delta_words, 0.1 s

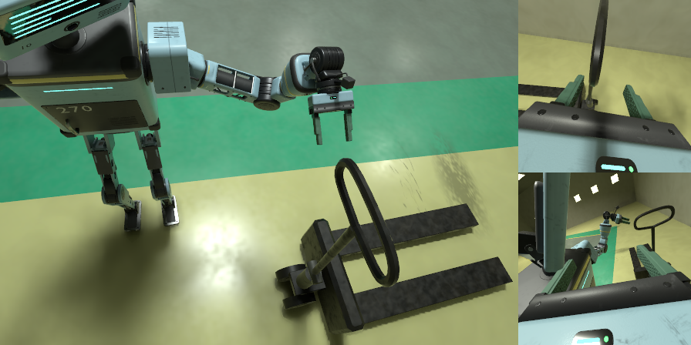R -470 508 417, 93 7 36, 35 14 -93, 110. L 290 664 503, 19 55 -81, -98 10 -17, 72. Camera 1906, 11 86 50, 99 -13 0

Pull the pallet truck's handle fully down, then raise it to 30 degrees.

R right 0 L right 19 down 18 near 1 tipaway 1 ccw 3
